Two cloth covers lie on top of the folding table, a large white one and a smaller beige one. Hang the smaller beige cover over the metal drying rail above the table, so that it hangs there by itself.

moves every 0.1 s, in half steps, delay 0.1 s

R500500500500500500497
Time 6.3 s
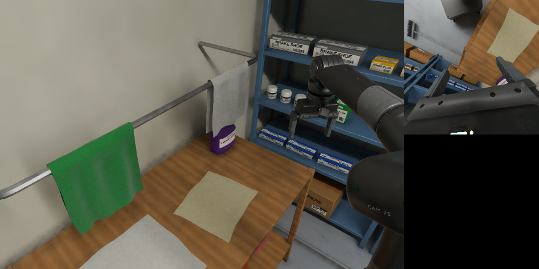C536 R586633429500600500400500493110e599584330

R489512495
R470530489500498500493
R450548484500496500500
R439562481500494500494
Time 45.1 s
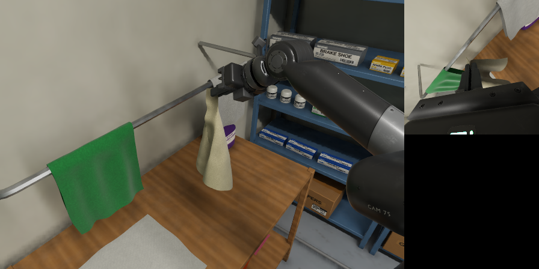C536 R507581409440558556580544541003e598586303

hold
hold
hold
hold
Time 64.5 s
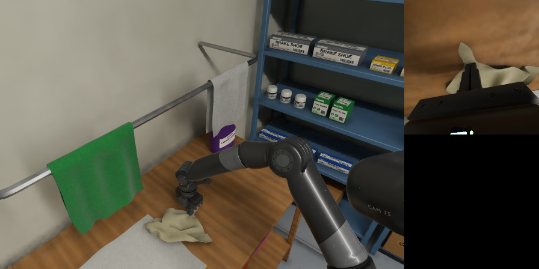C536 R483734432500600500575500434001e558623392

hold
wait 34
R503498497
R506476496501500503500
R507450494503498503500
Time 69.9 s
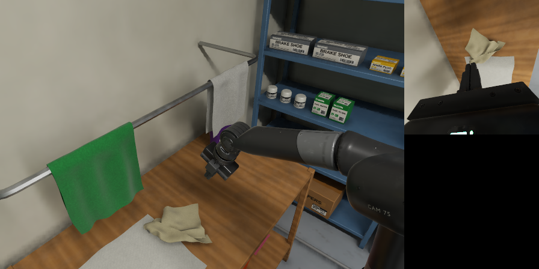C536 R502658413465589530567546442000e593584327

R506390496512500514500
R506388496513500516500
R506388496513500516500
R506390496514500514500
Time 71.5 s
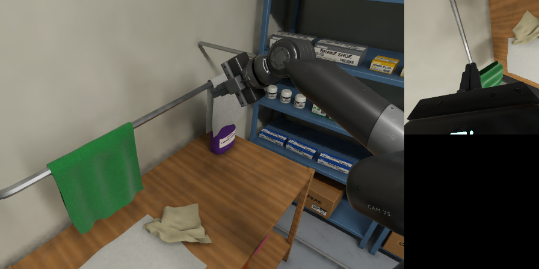C536 R507581410438558553544582462000e597586303

R498562504493500491540
R498588506489498485540
R497602507485498483540
R497610507486498481540
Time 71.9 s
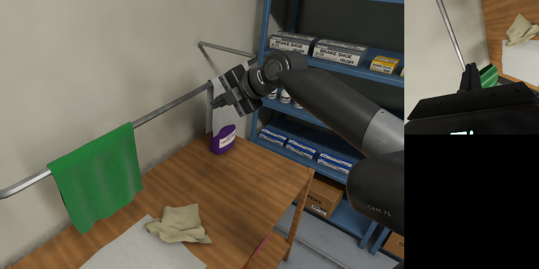C536 R507593410442564550549577459000e597586304

R498614506486498481540
R498614506484500480540
R497614507484500480540
R497614507484500480537
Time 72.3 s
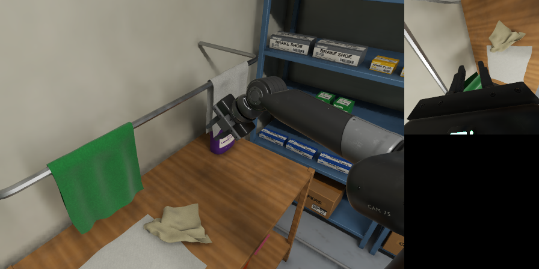C536 R506617412451576542559564451036e596585309

R499614508484500480500
R496612509484498480500
R493610512484498480500
R488608514484498480500
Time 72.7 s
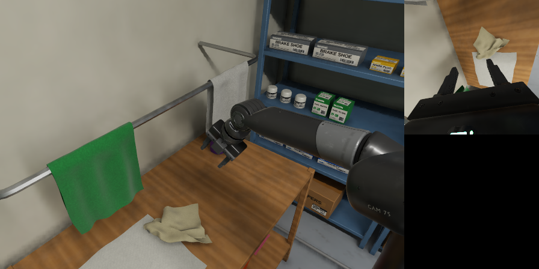C536 R505643414463587532568549445072e594584321

R483606519484498480500
R478604526485498483500
R474602530487498484500e475528617
R470598535487498484500e468538619
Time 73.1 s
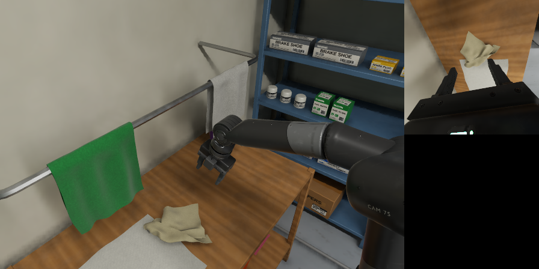C536 R501666418475595520574532441073e590587343

R468594541487498484500
R461592542487496484500
R459590546488496486500
R459588546488498486500
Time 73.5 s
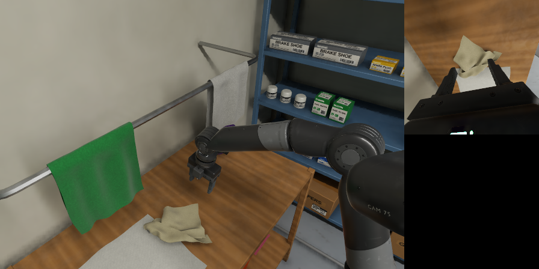C536 R494687427487599510579516441073e581597368

R464582544489498485500
R467570536490498487500
R474554530493498491500
R485530515
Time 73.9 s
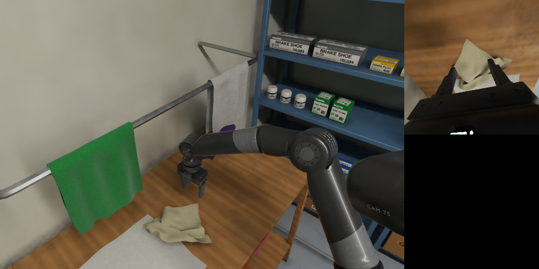C536 R486705436498600501581502441073e568612385

R496510505
hold
hold
hold
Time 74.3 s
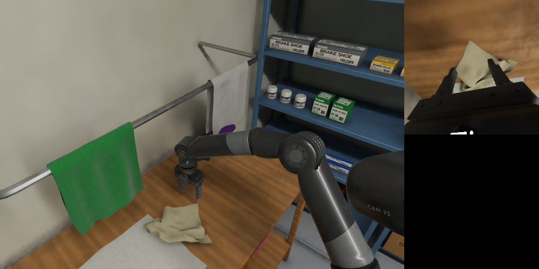C536 R484709438500600500581500442073e564616388

hold
R495518491
R489538480
R483556469
R482564466
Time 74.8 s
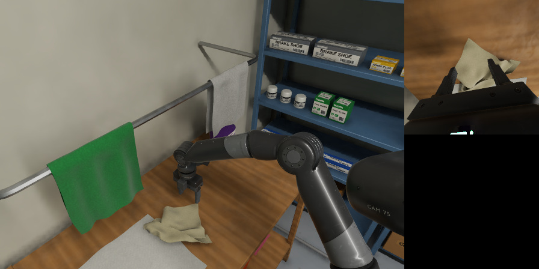C536 R483715435500600500581500442073e563617389

R484562472
R489554480
R494546489
R496544494
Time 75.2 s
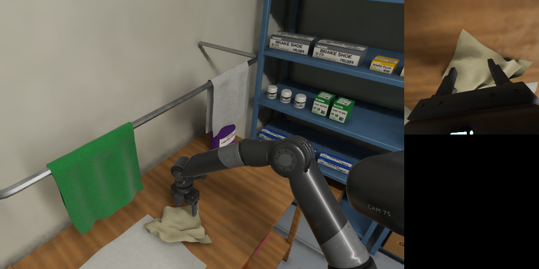C536 R480728430500600500581500442073e559620390

R499540497
R501534498
R500520500
hold
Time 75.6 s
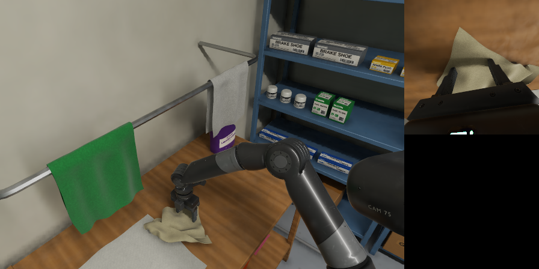C536 R479734429500600500581500442073e556623391

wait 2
R500514500500500500490
R500514500500500500490
R502514501499500502490
hold
R502514501500500500500
R501514498500500500490
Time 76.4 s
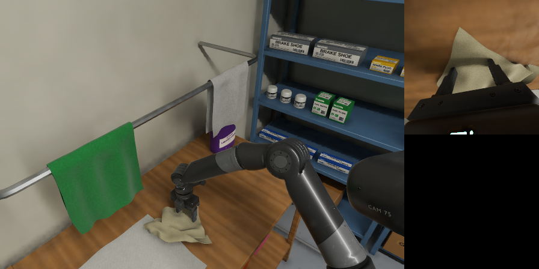C536 R479734429500600500581500442069e557624392

R501514498500500500490
R503514499500500500490
R503514499500500500490
R503514499500500500490
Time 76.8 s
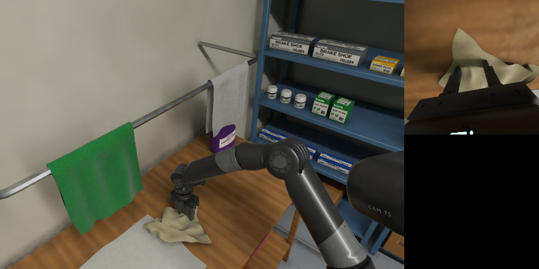C536 R479734429500600500581500442050e556624392

R502514501500500500490
R502514501500500500490
R503514499500500500490
R503514499500500500490
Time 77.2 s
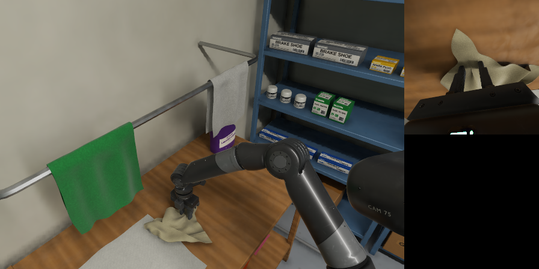C536 R479734429500600500581500442031e556624392

R503514499498500499490
R502514501498500499490
R502514501500500500492
R503514499500500500494
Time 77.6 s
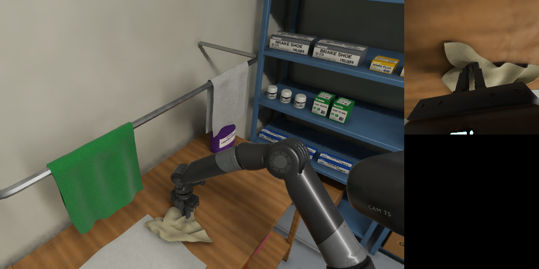C536 R479734429500600500581500442012e556624392

hold
hold
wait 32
R505492498502500501500
R509468495503500503500
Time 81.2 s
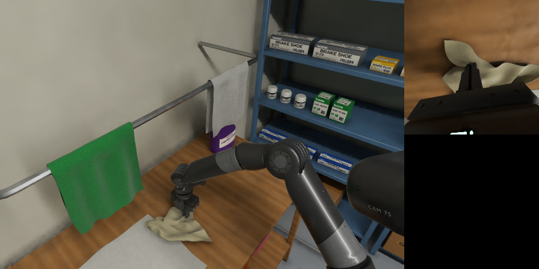C536 R479734429500600500581500442003e556624392

R509440493504502506495
R510426491504502506500
R514420488506502507500
R521422485506502507500
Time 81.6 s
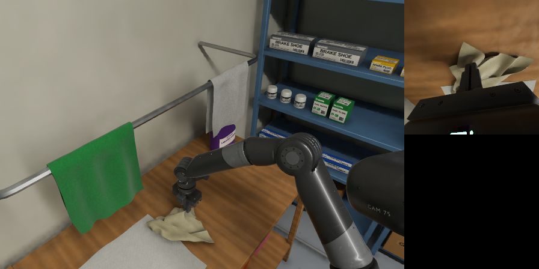C536 R481721427496600504580506441002e562616387

R531416478509504510500
R539412473510504513500
R545408471511504515500
R547408470511504515500
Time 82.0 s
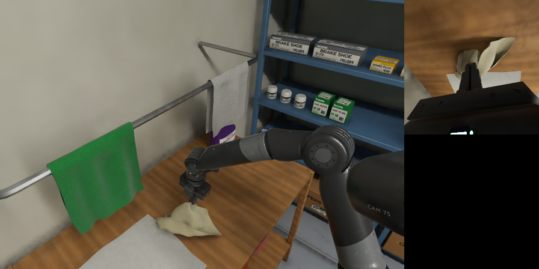C536 R489703423487599511578517439002e573602375

R545404471511506515500
R539402473511506515500
R533400479513504516500
R529396482513502516500
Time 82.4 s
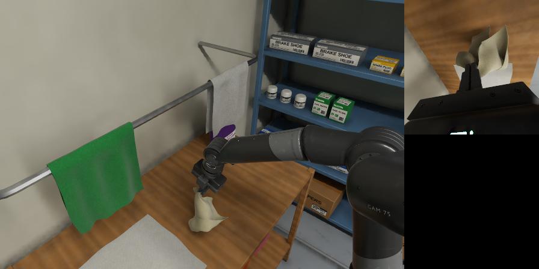C536 R498682417476595520572532439002e587590353

R523394486513502516500
R516392487514500514500
R510390491514500514500
R507388494513500516500
